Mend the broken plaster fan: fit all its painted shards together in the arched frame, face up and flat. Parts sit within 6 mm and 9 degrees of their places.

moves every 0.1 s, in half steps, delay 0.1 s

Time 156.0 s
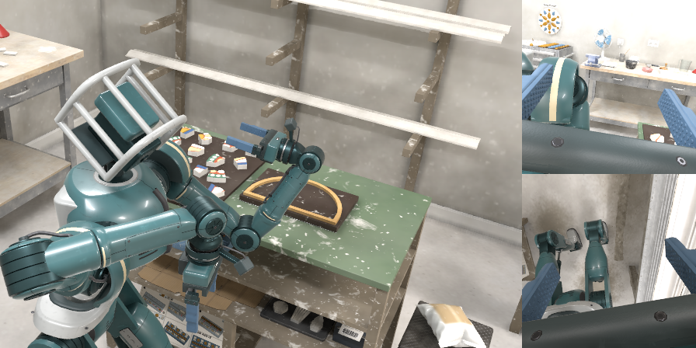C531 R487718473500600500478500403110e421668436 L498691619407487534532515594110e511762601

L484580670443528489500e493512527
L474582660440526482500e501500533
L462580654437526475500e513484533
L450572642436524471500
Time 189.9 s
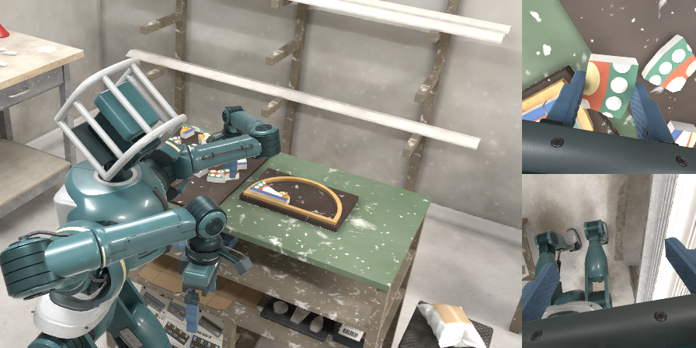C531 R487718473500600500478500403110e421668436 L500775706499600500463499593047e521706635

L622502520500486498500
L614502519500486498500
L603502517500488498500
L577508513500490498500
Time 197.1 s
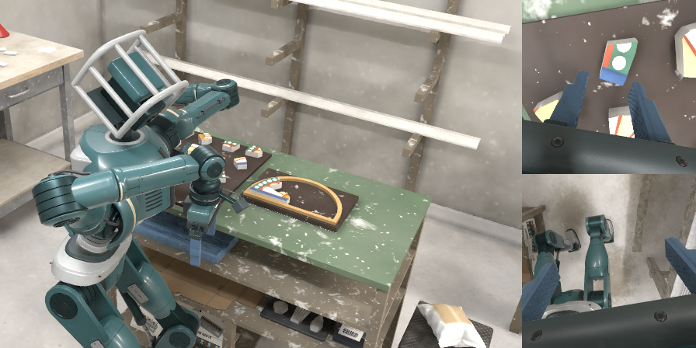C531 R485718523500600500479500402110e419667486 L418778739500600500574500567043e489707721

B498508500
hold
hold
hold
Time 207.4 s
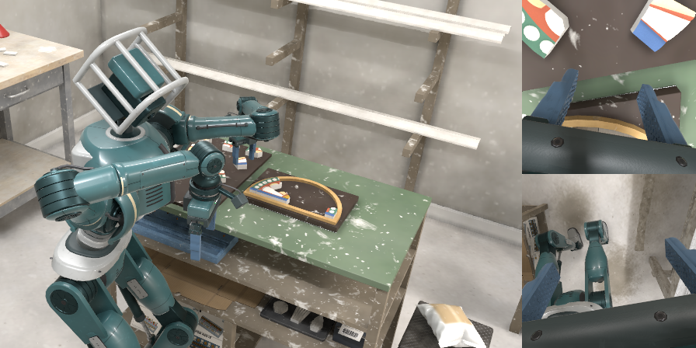C531 R484718527500600500479500402110e419667490 L506776734501600500576500566063e521704659

L403498583502460502500
L403498585502460502500
L400498589500460500500
L402502587500462500500
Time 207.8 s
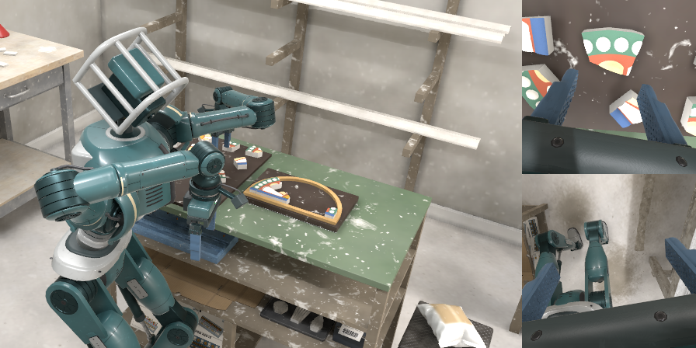C531 R484718527500600500479500402110e419667490 L484776752500600500553500585063e518705683

L409504582502464500500
L426508569502470500500
L446514546502478500500
L469514525500486500500
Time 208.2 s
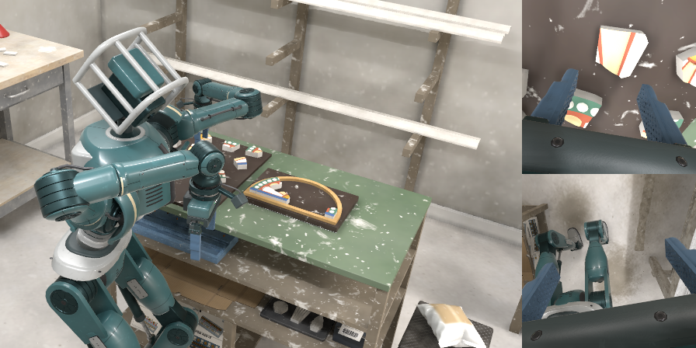C531 R484718527500600500479500402110e419667490 L466777768500600500531500595063e508707705

L488506510
hold
hold
hold
L500514500
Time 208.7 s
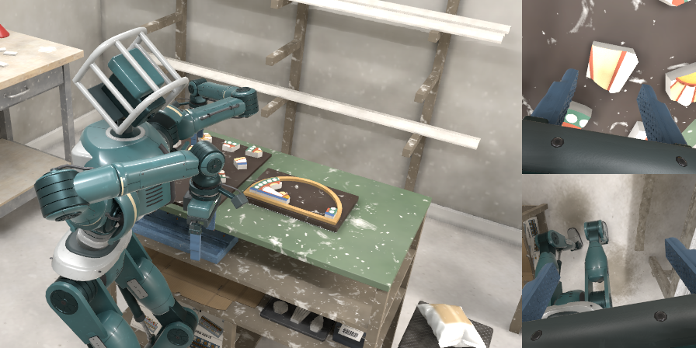C531 R484718527500600500479500402110e419667490 L464778770500600500527500596063e505708709

L498528502
L498532502502502500500
L498530500
L498528498
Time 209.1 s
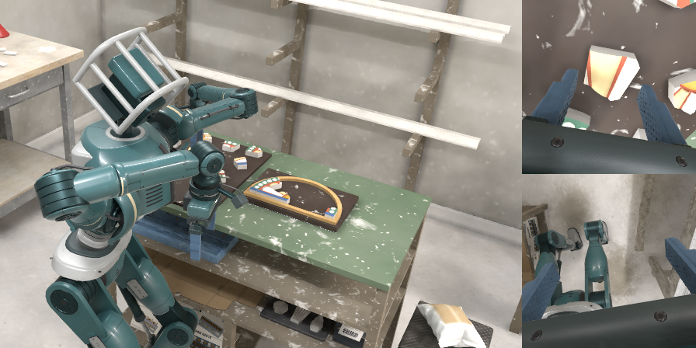C531 R484718527500600500479500402110e419667490 L463784770500600501528499596063e505710710

L498524498
L500514500
L500504500
hold
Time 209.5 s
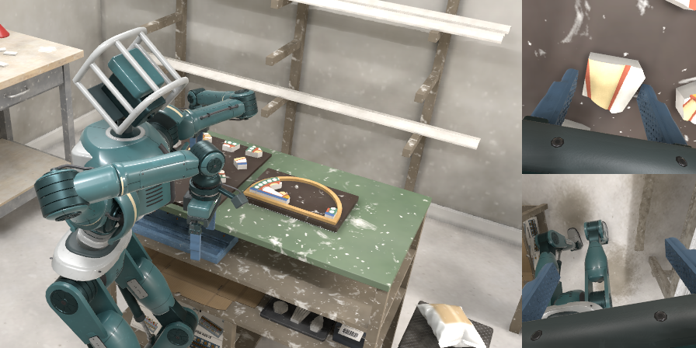C531 R484718527500600500479500402110e419667490 L463788770500600501528499596063e504711710

L500500500500500500479
hold
hold
hold
hold
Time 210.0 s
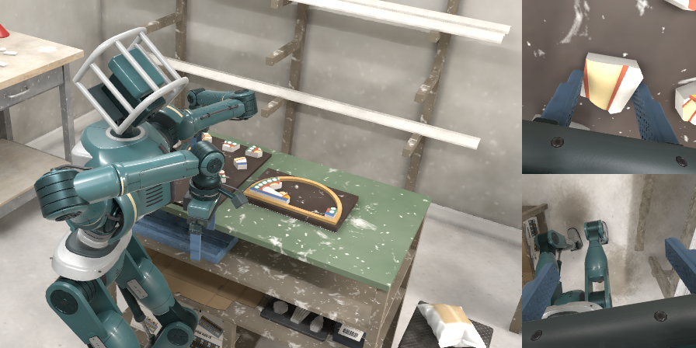C531 R484718527500600500479500402110e419667490 L463788770500600501528499596052e504711711

hold
L500476500
L504452499
L521440485500506500500
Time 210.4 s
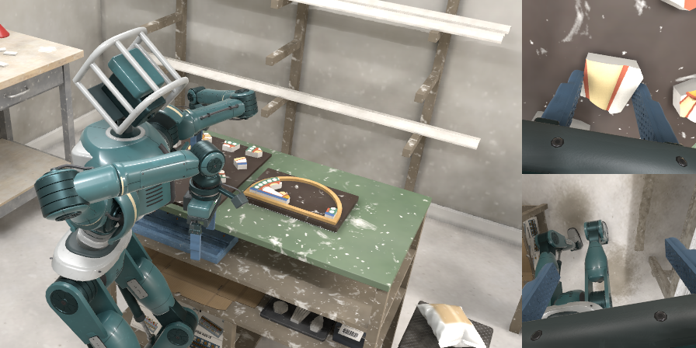C531 R484718527500600500479500402110e419667490 L463785770500600501528499596052e505710710

L540442468498512500500
L565462448498518500500
L584484431500522500500
L598496421500526502500
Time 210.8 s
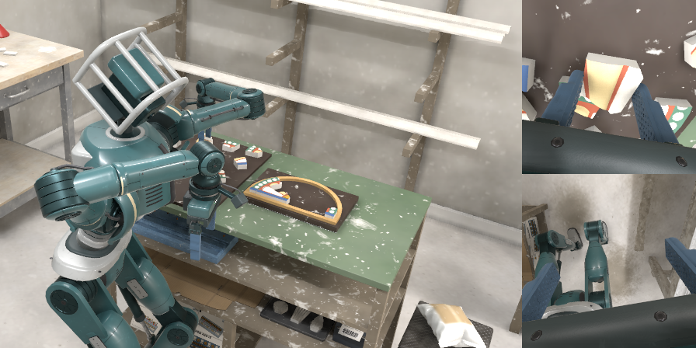C531 R484718527500600500479500402110e419667490 L474775762500600500537499593052e510706701

L601500417500528502500
L601500415498530500500
L599498417498530500500
L599498415498528500500
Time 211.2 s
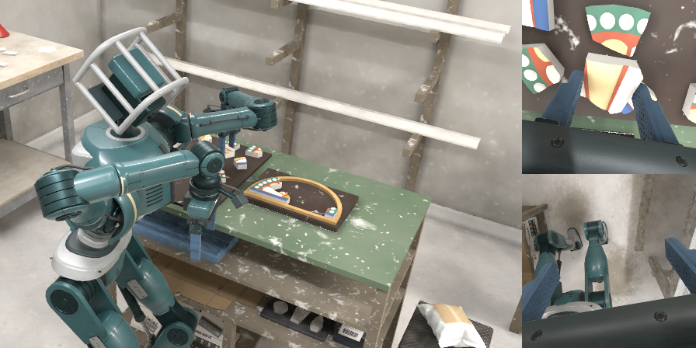C531 R484718527500600500479500402110e419667490 L495774744500600501556500583052e519704677

L601500415500528500500
L601498415500528498500
L601496415498528498500
L599496419498528500500
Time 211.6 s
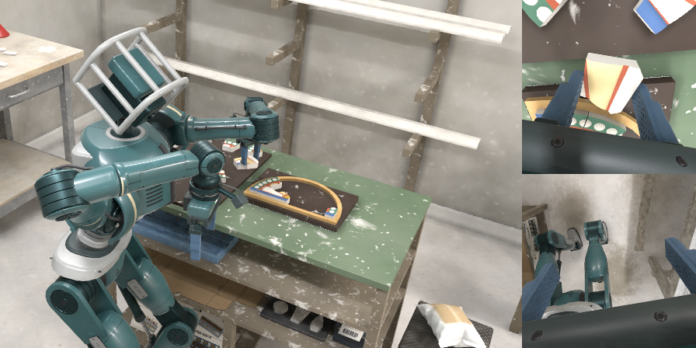C531 R484718527500600500479500402110e419667490 L517774726500600501572499570052e520703655

L596500421500528500500
L594502424500528500500
L586504431500524500500
L565510448498518500500
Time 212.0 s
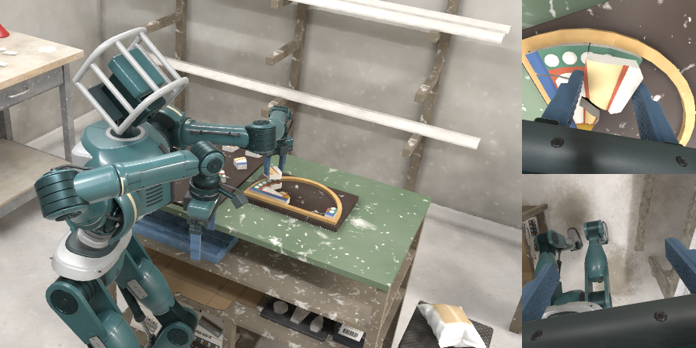C531 R484718527500600500479500402110e419667490 L540774708499600501585500552052e517705638

L544516465498512498500
L523512484
L507504495
L500500500500500500500
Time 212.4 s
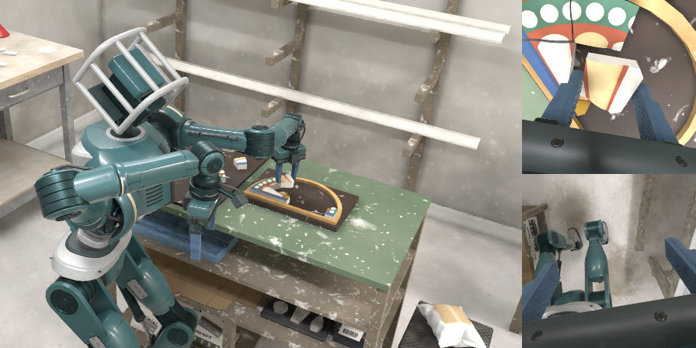C531 R484718527500600500479500402110e419667490 L546777703500600500588500547052e516707636

hold
hold
L498510500500502500500
L496520497500504500500
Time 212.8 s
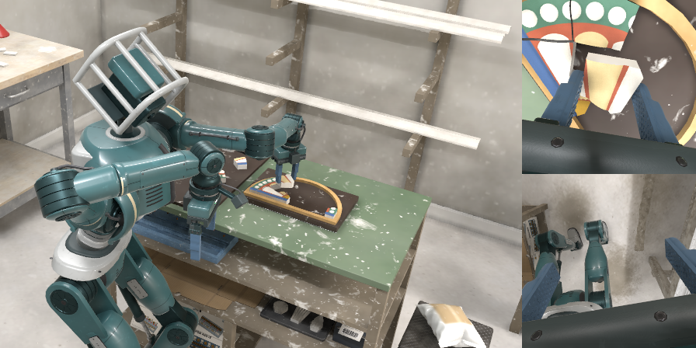C531 R484718527500600500479500402110e419667490 L546777703500600500588500547052e516707636

L494522497
L490516496
L487510496
L485506495
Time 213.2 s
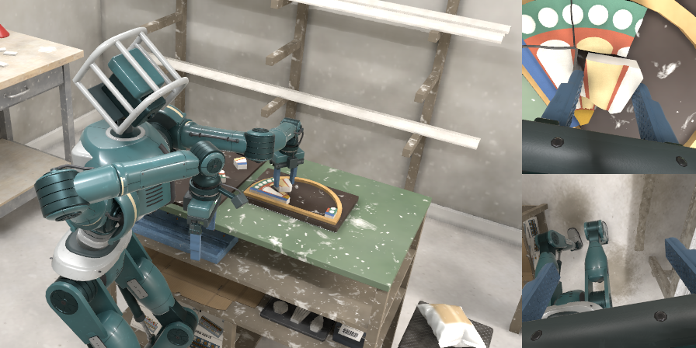C531 R484718527500600500479500402110e419667490 L544781702500600500589500546052e516709635

L486508498
L492510499
L496508499
hold
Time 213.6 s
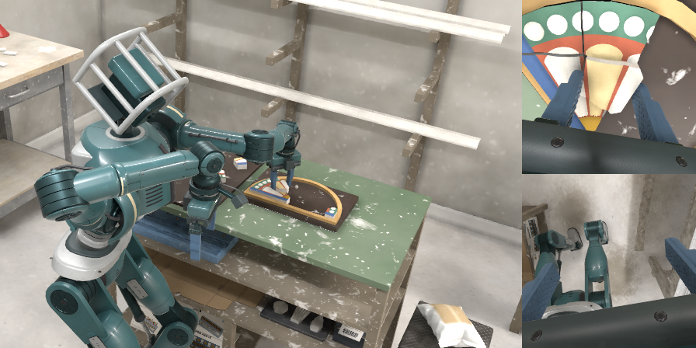C531 R484718527500600500479500402110e419667490 L542783702500600500589500546052e516709634

hold
hold
L500500500500500500514
L500500500500500500506
hold
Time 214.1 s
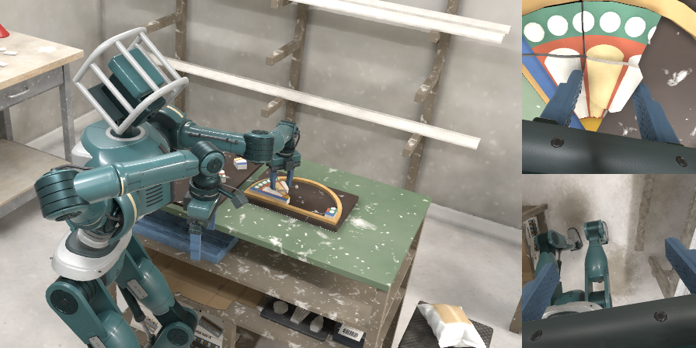C531 R484718527500600500479500402110e419667490 L542783702500600500589500546062e516709634

hold
hold
hold
L498488502
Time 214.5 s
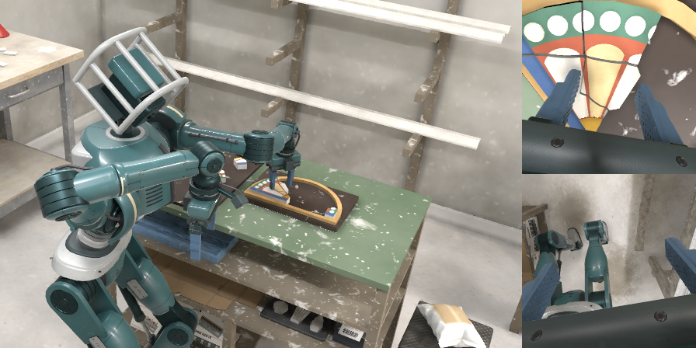C531 R484718527500600500479500402110e419667490 L542783702500600500589500546058e516709634

L495468507
L479460529500502500500
L453470563
L433484588500502500503
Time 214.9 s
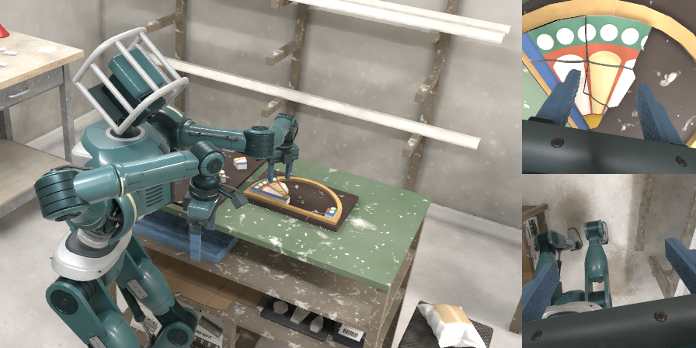C531 R484718527500600500479500402110e419667490 L538777706500600500589500545058e516707635

L425492601
L420496604500502500497
L420500606
L422500607502502500500
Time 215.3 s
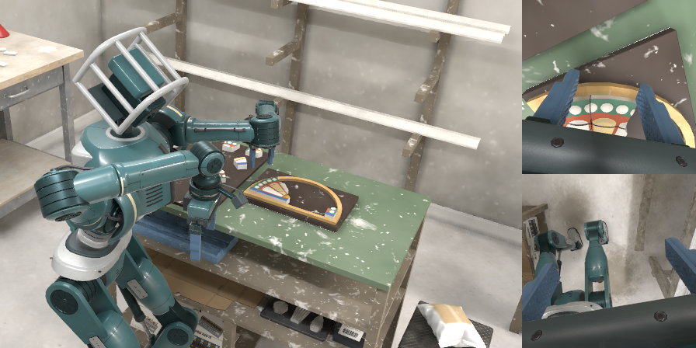C531 R484718527500600500479500402110e419667490 L520775730501600500590500544055e521705657

L424500607502504500500
L422498607
L419500608500502500500
L417500608
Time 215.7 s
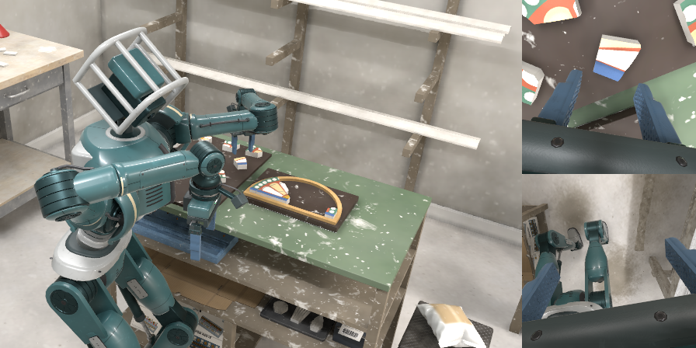C531 R484718527500600500479500402110e419667490 L505775750500600500591500542055e520706675

L415500610502502500500
L417500608502502500500
L422502607
L426504607502502500500
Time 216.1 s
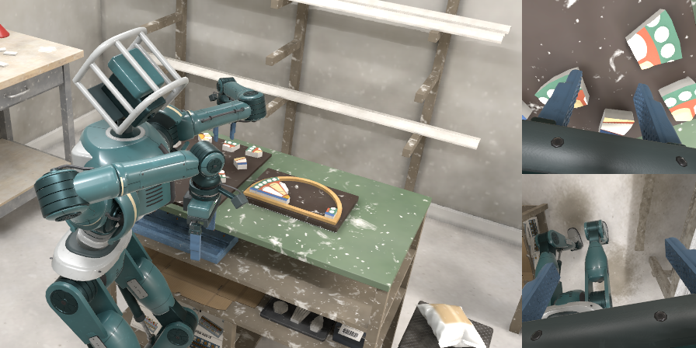C531 R484718527500600500479500402110e419667490 L487775773500600500591500541055e511707700

L428504604
L441508588
L459514562500502498500
L480514535
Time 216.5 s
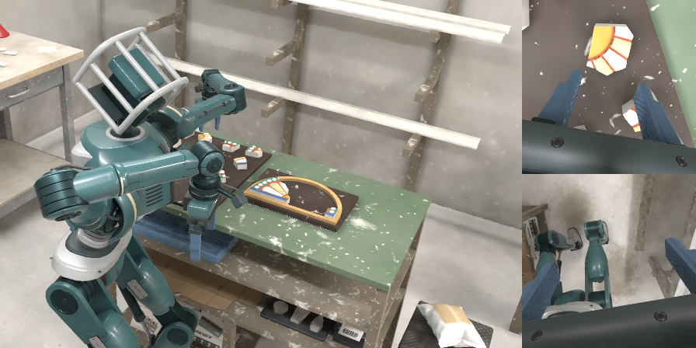C531 R484718527500600500479500402110e419667490 L472777794500600500592500539055e492711723

L493506515502500500500
hold
hold
hold
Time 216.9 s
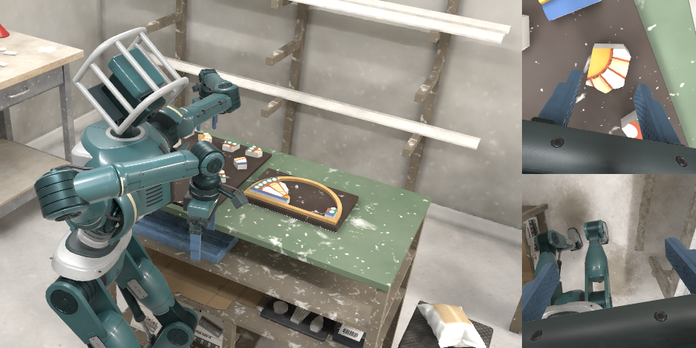C531 R484718527500600500479500402110e419667490 L471778796500600500592500539055e490712724

hold
L500516500
L498532500
L496536499
L498532500500502500500
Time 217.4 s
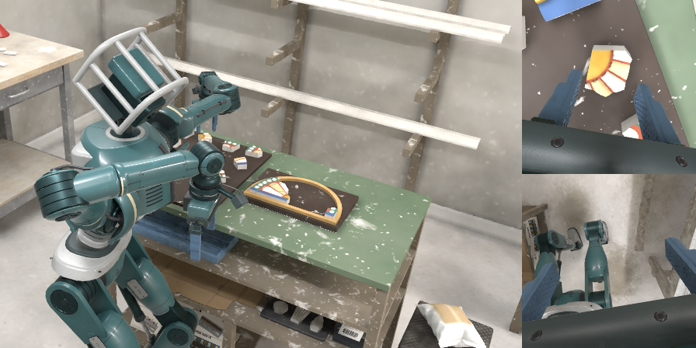C531 R484718527500600500479500402110e419667490 L470782796500600500592500539055e490713725

L500530500
L500526500
L500516500
hold
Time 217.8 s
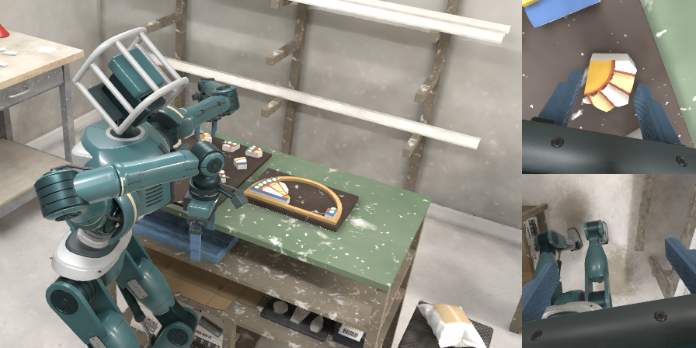C531 R484718527500600500479500402110e419667490 L470788796500600500592500538055e489715725

hold
L500500500500500500479
hold
hold
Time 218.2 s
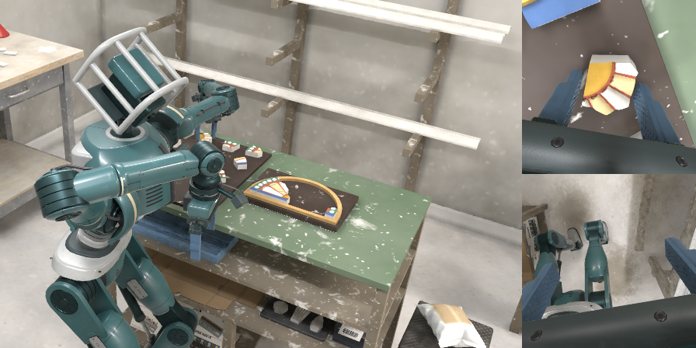C531 R484718527500600500479500402110e419667490 L470789796500600500592500538050e489715725

L498500500
hold
hold
hold
L500476500
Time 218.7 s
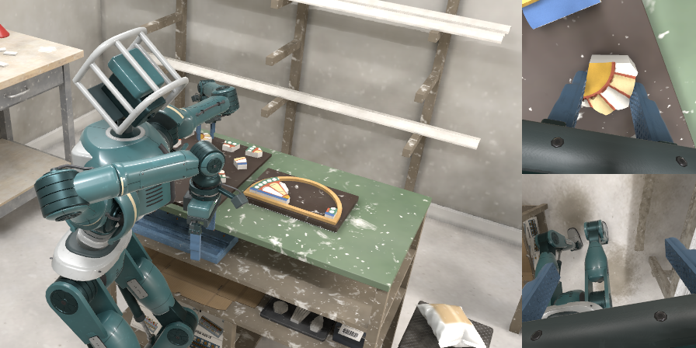C531 R484718527500600500479500402110e419667490 L470789796500600500592500538045e489715725

L503454496500498500500
L517442481500492500500
L533444461500486500500
L557460436500478500500
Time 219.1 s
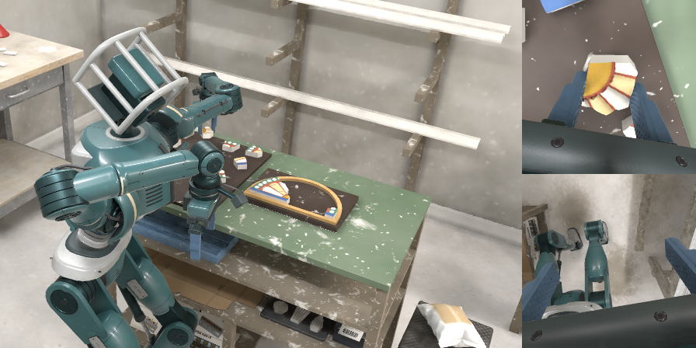C531 R484718527500600500479500402110e419667490 L472779793500600501591499542045e492712723

L573480417498472500500
L583490404498468500500
L586494397498466500500
L586500397500466502500
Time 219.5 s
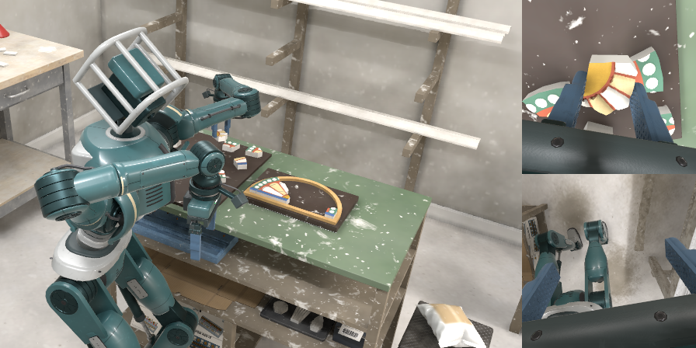C531 R484718527500600500479500402110e419667490 L488775775501600501580499560045e507708707

L582504398500466502500
L582504396498464500500
L582502398498466500500
L582500398498466500500
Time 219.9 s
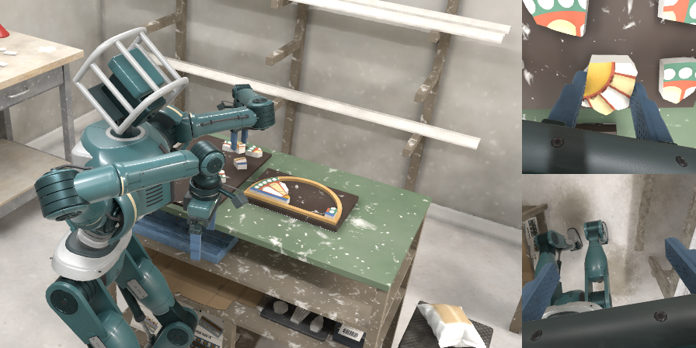C531 R484718527500600500479500402110e419667490 L506775754500600501562499578045e518706683

L580498398498466500500
L582500398498466500500
L584504398498466500500
L584504398500464500500
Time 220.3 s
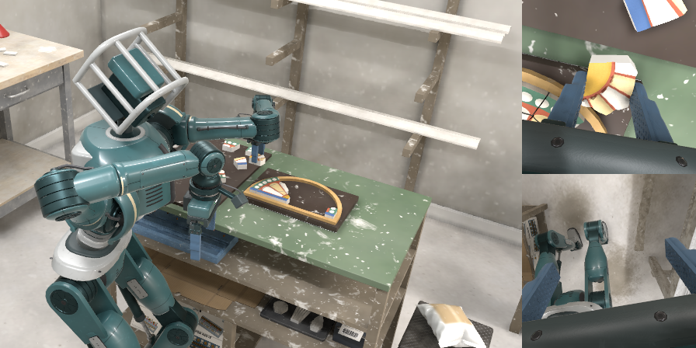C531 R484718527500600500479500402110e419667490 L523775732500600501541499591045e521706661

L582500398500464500500
L582498396498466500500
L582498398498466500500
L579500402500468500500
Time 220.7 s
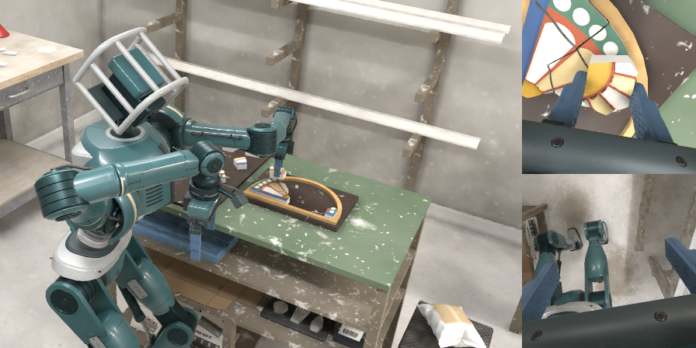C531 R484718527500600500479500402110e419667490 L541775710500600500516500599045e518708642

L570502410500470500500
L552510434498476500500
L533516459498484500500
L517512483
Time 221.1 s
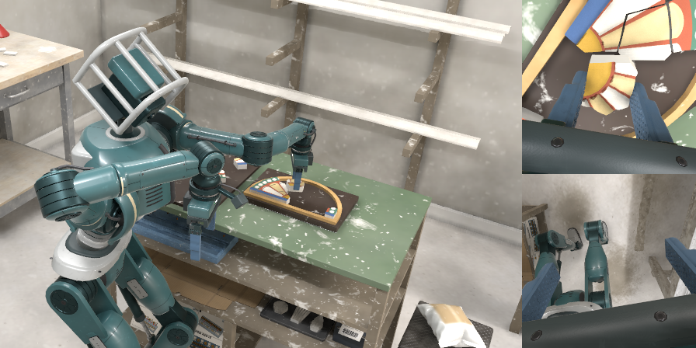C531 R484718527500600500479500402110e419667490 L555777693499600500496500600045e515710631

L505502495500498498500
hold
hold
hold
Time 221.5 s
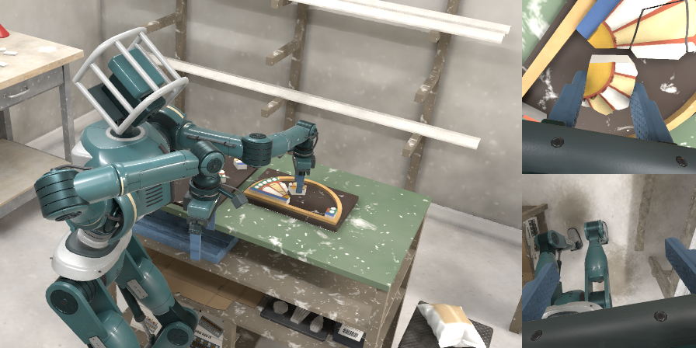C531 R484718527500600500479500402110e419667490 L556777692500600500495500600045e515711630

hold
hold
L502498502
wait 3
L500512500
L500522500
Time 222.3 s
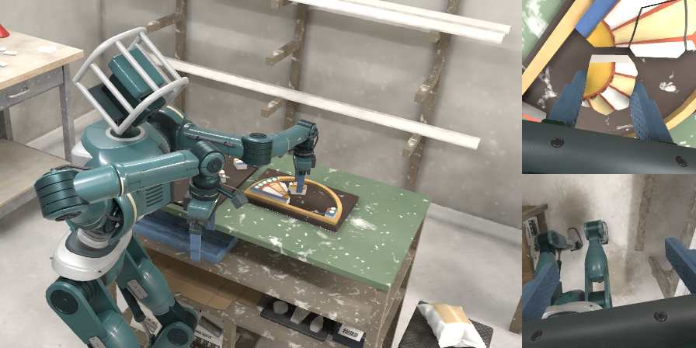C531 R484718527500600500479500402110e419667490 L556777693500600500495500600045e515710631

L500528500
L500526500
L500524500
L498522502
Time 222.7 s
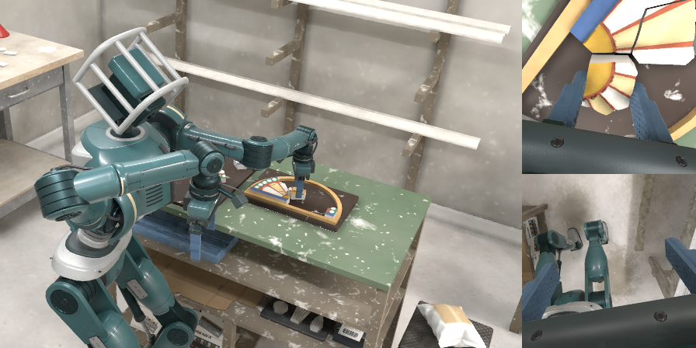C531 R484718527500600500479500402110e419667490 L556783693500600500495500600045e515714631

L495518503
L493512503
hold
hold
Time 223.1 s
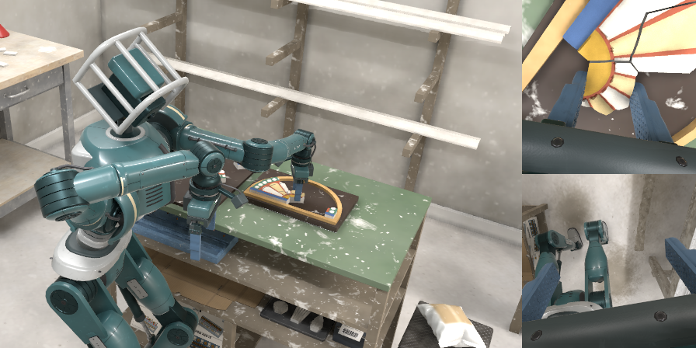C531 R484718527500600500479500402110e419667490 L555786693500600500495500600045e515715631

hold
L498502500500502500515
L498502500500502500507
hold
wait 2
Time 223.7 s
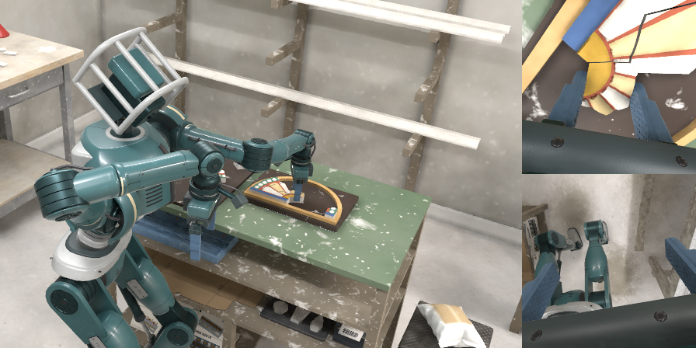C531 R484718527500600500479500402110e419667490 L555786693500600500496500600045e515715631

hold
hold
hold
L500488500
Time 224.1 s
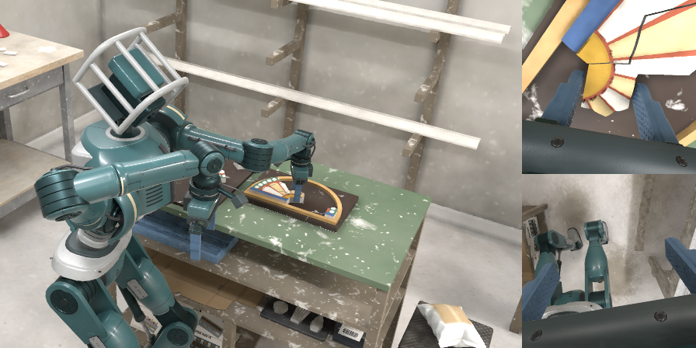C531 R484718527500600500479500402110e419667490 L555786693500600500496500600052e515715631

L498468502
L480454511
L449454524
L421466536500500500510
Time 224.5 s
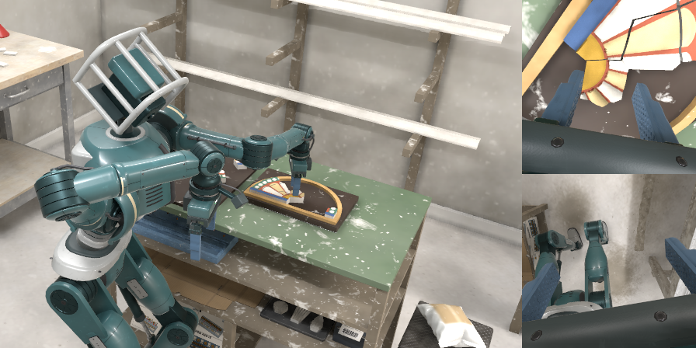C531 R484718527500600500479500402110e419667490 L552779695500600500496500600052e515712630

L403482545
L395494547500502502500
L389500548
L389502548500502502500e511488530
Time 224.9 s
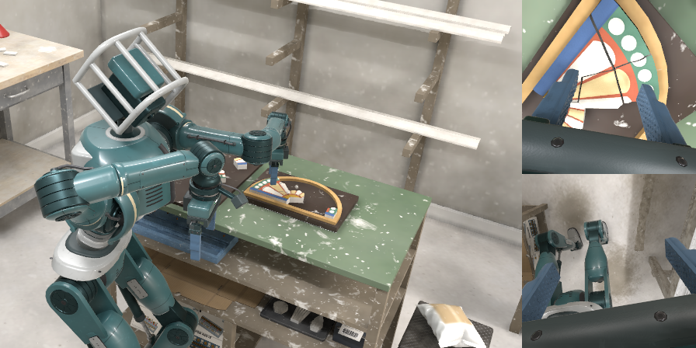C531 R484718527500600500479500402110e419667490 L531776704500600500497500600062e515709631

L391504549
L391502549500502500500
L390498551
L396496550500502502500
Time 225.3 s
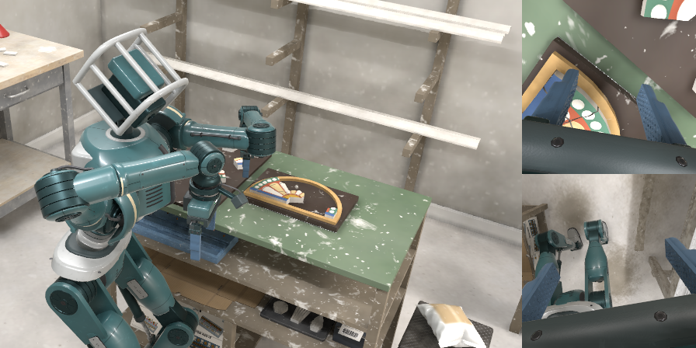C531 R484718527500600500479500402110e419668490 L507776714501600500498500600062e518707639

L403498547
L417506537
L439514524
L465512513
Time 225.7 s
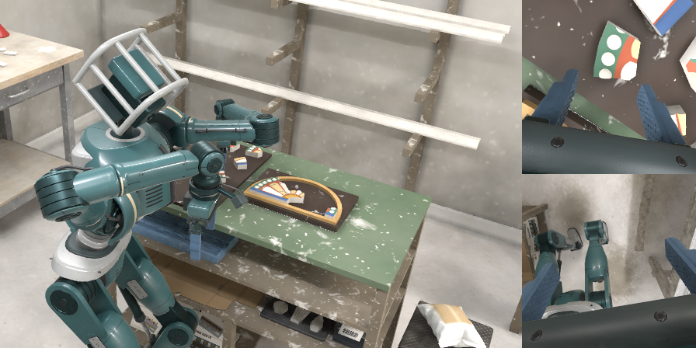C531 R484718527500600500479500402110e419668490 L487777723500600500499500600062e521707658

L487506504
L498502502
hold
hold
L500514500
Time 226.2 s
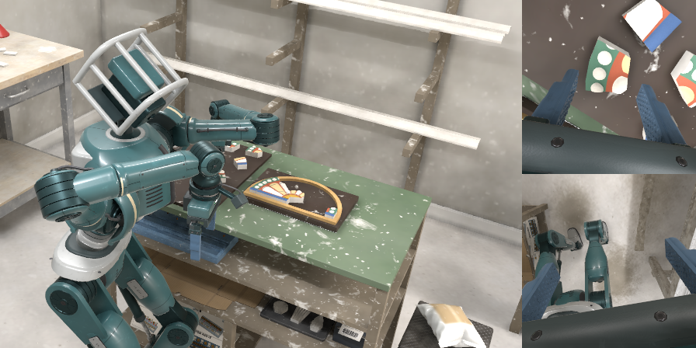C531 R484718527500600500479500402110e419668490 L485778724500600500499500600062e521708659

L500530500
L500536502
L500534502
L500530500
